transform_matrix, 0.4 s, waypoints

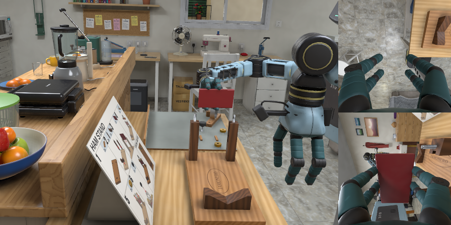R 487 -81 265, -4 99 -10, 1 -10 -100, 63, tips 19 -39 131, 19 41 131, -19 40 131, -19 -39 131. L 401 468 281, 0 0 -100, 2 -100 0, 46, tips 19 31 131, 19 -31 131, -19 -31 131, -19 31 131. Base. Camera 646 1018 573, -1 -95 -32, -100 0 3
right matrix: 0.999 0.007 -0.042 0.487 0.043 -0.099 0.994 -0.081 0.003 -0.995 -0.099 0.265; gripper: 0.063; thumb: 0.019 -0.039 0.131; index: 0.019 0.041 0.131; middle: -0.019 0.040 0.131; ring: -0.019 -0.039 0.131
left matrix: 1.000 0.021 0.004 0.401 0.021 -1.000 -0.001 0.468 0.004 0.001 -1.000 0.281; gripper: 0.046; thumb: 0.019 0.031 0.131; index: 0.019 -0.031 0.131; middle: -0.019 -0.031 0.131; ring: -0.019 0.031 0.131
base: 0.000 0.000 0.000

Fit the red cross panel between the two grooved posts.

right matrix: 1.000 0.006 -0.009 0.489 0.009 -0.018 1.000 -0.067 0.006 -1.000 -0.018 0.229; gripper: 0.048; thumb: 0.019 -0.013 0.125; index: 0.019 0.000 0.119; middle: -0.019 0.001 0.120; ring: -0.019 0.000 0.120
